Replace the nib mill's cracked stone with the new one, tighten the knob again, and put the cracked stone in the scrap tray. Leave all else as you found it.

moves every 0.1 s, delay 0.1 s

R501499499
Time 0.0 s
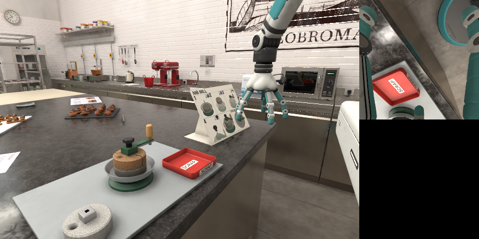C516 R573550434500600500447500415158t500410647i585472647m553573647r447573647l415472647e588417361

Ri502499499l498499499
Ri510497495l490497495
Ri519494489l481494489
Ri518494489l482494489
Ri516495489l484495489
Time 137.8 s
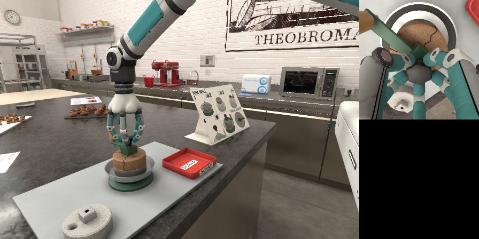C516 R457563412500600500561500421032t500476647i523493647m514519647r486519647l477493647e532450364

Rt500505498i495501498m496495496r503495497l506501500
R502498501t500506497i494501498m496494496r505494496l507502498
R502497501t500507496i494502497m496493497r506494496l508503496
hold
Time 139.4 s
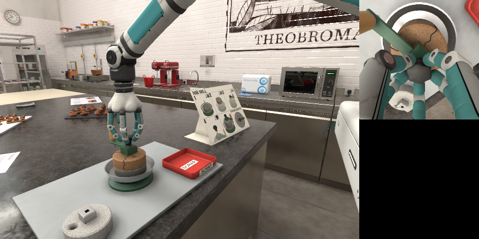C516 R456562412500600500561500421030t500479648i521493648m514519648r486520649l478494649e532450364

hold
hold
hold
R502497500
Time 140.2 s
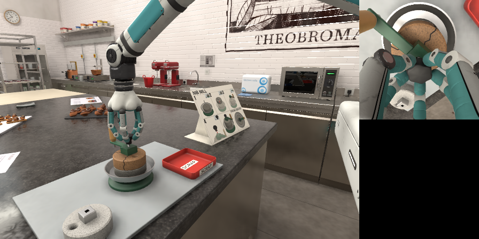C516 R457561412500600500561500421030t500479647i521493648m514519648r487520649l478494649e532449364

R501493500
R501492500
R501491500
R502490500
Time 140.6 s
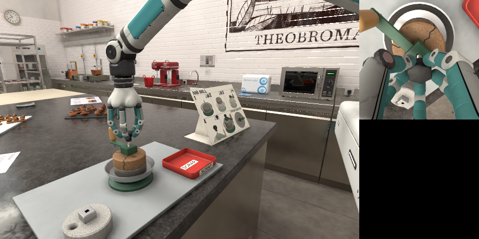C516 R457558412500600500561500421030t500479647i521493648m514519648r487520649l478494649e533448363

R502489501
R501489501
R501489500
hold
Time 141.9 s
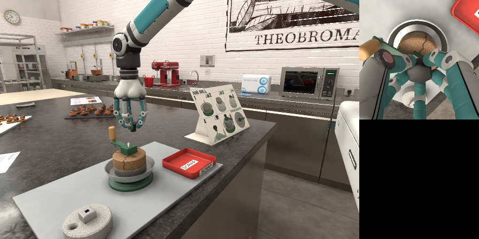C516 R460553424500600500539500408030t500479647i521493648m514519648r487520649l478494649e536449369

R510501524500516500500
R509501524500515500500
R508500524501515500500
R508502522501516500500
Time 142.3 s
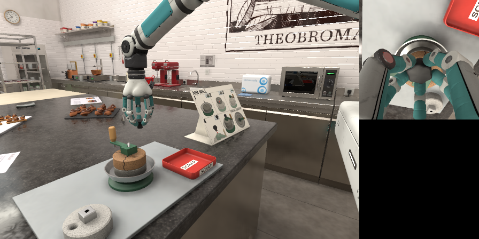C516 R464554434500600500516500401030t500479647i521493648m514519648r487520649l478494649e536454374

R507505519500516501500
R505510516500516500500
R503511514500517500500
R503512514500517500500
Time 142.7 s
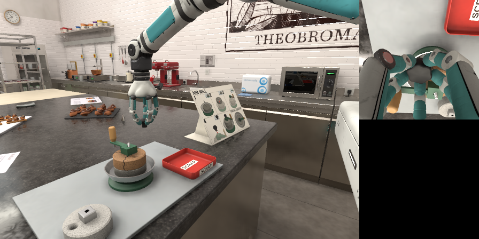C516 R466557443500600500491500400030t500479647i521493648m514519648r487520649l478494649e536460378

R504511514501517500500
R504512514501517500500
R503512514500516501500
R503513514500516501500
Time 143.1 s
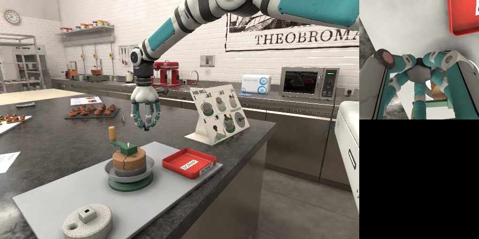C516 R467563449500600500465500406030t500479647i521493648m514519648r487520649l478494649e536467382

R503516510500516500500
R502519505500515500500
R502521503500515500500
R502521503501515500500
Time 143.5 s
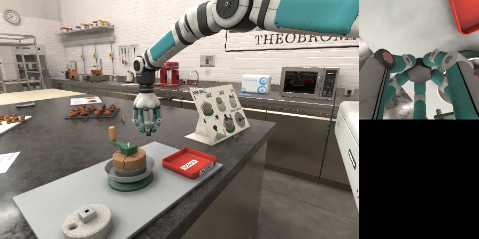C516 R467571453500600500444500417030t500479647i521493648m514519649r487520649l478495649e535475385

R502521503501515500500
R502520502500514501500
R502519501500508501500
R501517501
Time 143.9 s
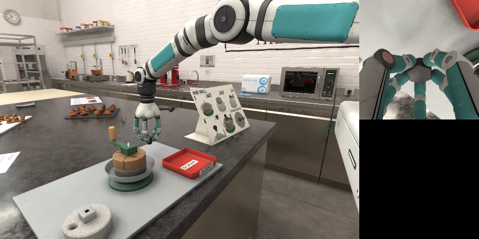C516 R468581455499600500427500431030t500479647i521493648m514519649r487520649l478495649e535481386

R501516499
R501516499500500500500
R501515500
R501515500
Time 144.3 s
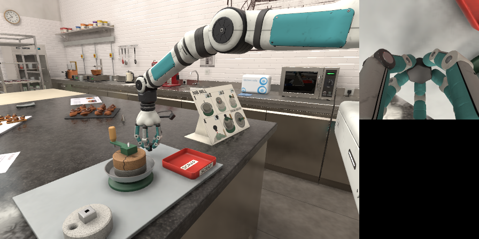C516 R468589455500600500427500432030t500479647i521493648m514519649r487520649l478495649e534488387

R501508500
hold
hold
hold
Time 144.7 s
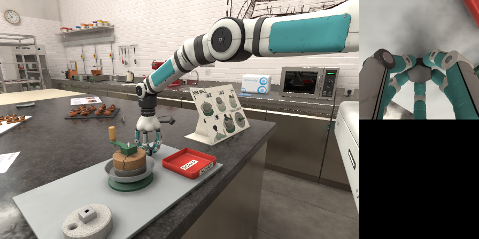C516 R468592455500600500427500432030t500479647i521493648m514519649r487520649l478495649e534490387

hold
hold
R501499498
hold
hold
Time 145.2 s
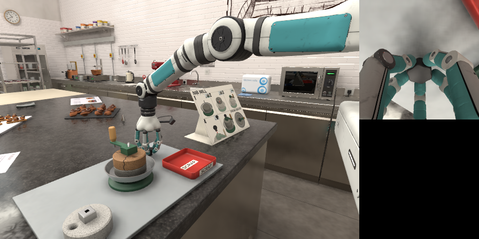C516 R468592455500600500427500432030t500479647i521493648m514519649r487520649l478495649e534490387

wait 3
R501500500
R501501500
hold
R502500499
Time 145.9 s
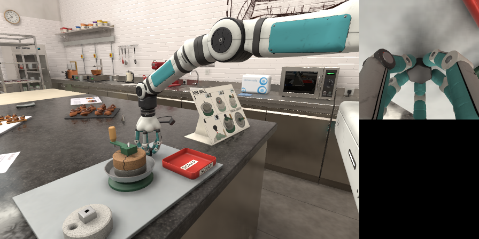C516 R468593455500600500427500432030t500479647i521493648m514519649r487520649l478495649e534490387

R502501499
hold
R502500499500501500500
R502501499
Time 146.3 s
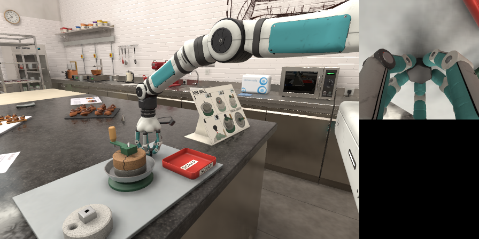C516 R468593455500600500426500432030t500479647i521493648m514519649r487520649l478495649e534491387

hold
R501500500
R501500500
R501501499
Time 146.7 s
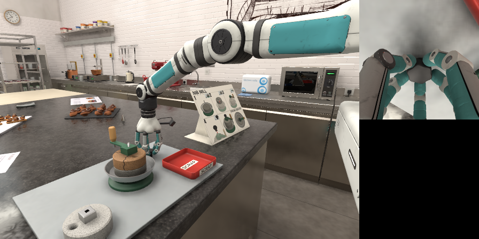C516 R468594455500600500426500432030t500479647i521493648m514519649r487520649l478495649e534492387

hold
R501500499
R502500499
R502501499
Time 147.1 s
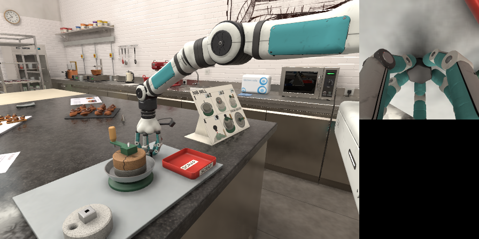C516 R468595455500600500426500432030t500479647i521493648m514519648r487520649l478495649e534492387

hold
R501499499
hold
hold
hold
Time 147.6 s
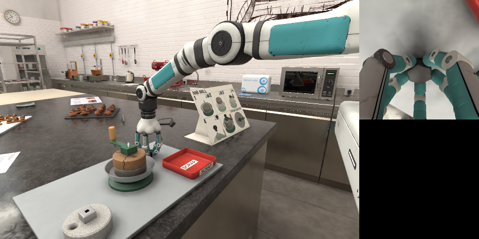C516 R468595455500600500426500432030t500479647i521493648m514519648r487520649l478495649e534492387

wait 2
Rt500496500i504499500m502503500r498503500l494498500
Rt500491497i506498499m504505499r496505499
Rt500491497i506498499m504505499r496506499l494498499
Rt500490497i506498499m504506499r496505499l493498499
Rt500489501i508497500m504507499r495506499l494497499
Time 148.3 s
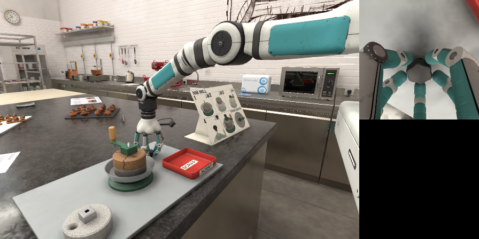C516 R468595455500600500426500432045t500469644i527491647m518524647r483525648l472492648e534492387

Rt500493503i508497500m505507500r494506500l493497499
Rt500497503i507497500m505508500r494506500l493497499
Rm504506500r495506500
Ri503499500l497498500
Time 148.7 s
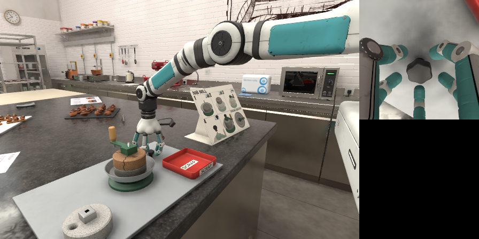C516 R468595455500600500426500432062t500463647i535488647m524533647r477532647l464489647e534492387

Rl499499500
Rm501501500
hold
R502498499
R502495499
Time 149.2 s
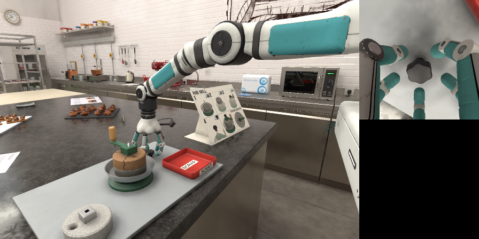C516 R468595455500600500426500432065t500463647i537488647m525534647r475535647l463488647e534492387

R502492500
R502490499
R502490499
R501490499
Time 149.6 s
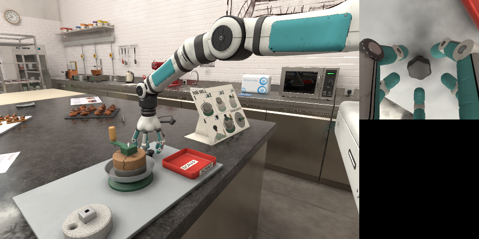C516 R468591455500600500426500432065t500463647i537488647m525534647r475535647l463488647e534488387

R501490499500500499500
R501484499
R501479499
R501477499
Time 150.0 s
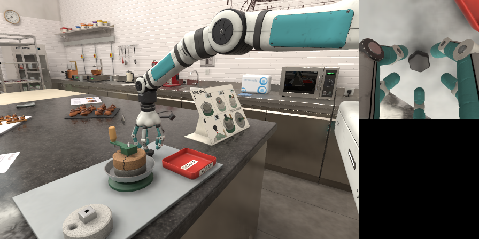C516 R468585455500600500426500433065t500463647i537488647m525534647r475535647l463488647e534484387

R501479500
R501486500
hold
R501499499
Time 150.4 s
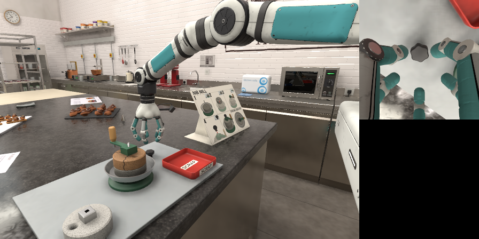C516 R468579455500600500426500432065t500463647i537488647m525534647r475535647l463488647e535480386

hold
R501498498
R500491495500505500500
R500483492500512500500
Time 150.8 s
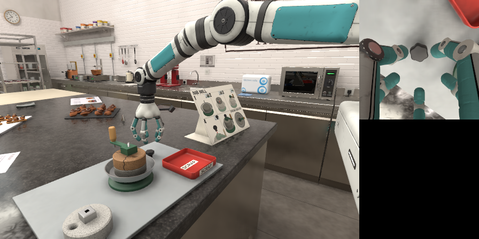C516 R468578454501600500424500435065t500463647i537488647m525534647r475535647l463488647e535479386

R499479491500514501500
R499480490500514501500
R499480490500514500500
R499479491500514500500
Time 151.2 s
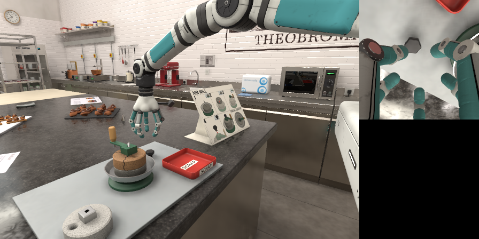C516 R467569450500600500412500453065t500463647i537488647m525534647r475535647l463488647e535470383

R499479491500514500500
R500480490500514500500
R499485486500515500500
R497489483499517500500
